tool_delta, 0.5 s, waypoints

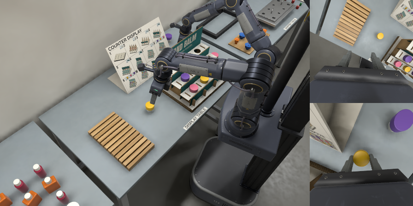R 160 1128 1393, -20 98 4, 22 0 98, 48. L 2 856 733, -18 98 7, 33 0 94, 61. Base. Camera 1183, 0 78 63, 100 0 0

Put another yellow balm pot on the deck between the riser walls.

R452513422499500503490 L500500500 B500500500
